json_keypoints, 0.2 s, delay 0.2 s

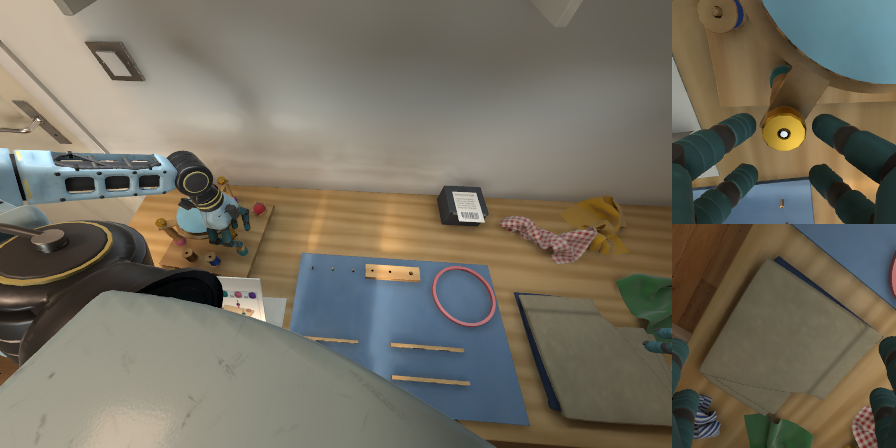R 378 -440 282, 0 0 -100, 50 87 0, 112, tips 19 -66 131, 19 66 131, -19 66 131, -19 -66 131. L 284 425 139, 2 -8 -100, 96 28 0, 33, tips 19 25 131, 19 -25 131, -19 -25 131, -19 25 131. Base. Head 29 57. Camera 113 33 714, 47 26 -84, 48 -88 0
{"right": {"points": [377.6, -440.0, 402.3, 345.2, -496.7, 282.0, 410.7, -382.4, 282.6], "thumb": [18.6, -65.9, 131.1], "index": [18.6, 65.7, 131.2], "middle": [-18.6, 65.7, 131.2], "ring": [-18.6, -65.7, 131.2]}, "left": {"points": [281.1, 434.6, 258.3, 309.6, 432.2, 138.7, 258.7, 417.2, 138.7], "thumb": [18.6, 24.6, 131.0], "index": [18.6, -24.7, 131.1], "middle": [-18.6, -24.9, 131.1], "ring": [-18.6, 24.7, 131.3]}, "base": [0.0, 0.0, 0.000], "head": [0.500, 1.000]}

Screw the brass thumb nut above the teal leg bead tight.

{"right": {"points": [377.4, -440.2, 402.2, 345.2, -497.0, 282.0, 410.6, -382.7, 282.5]}, "left": {"points": [280.6, 434.7, 258.9, 308.6, 430.3, 139.4, 256.9, 419.0, 139.4], "thumb": [18.6, 24.6, 131.3], "index": [18.6, -24.4, 131.1], "middle": [-18.6, -25.1, 131.1], "ring": [-18.6, 24.2, 131.3]}, "base": [0.0, -0.1, 0.000], "head": [0.499, 0.998]}
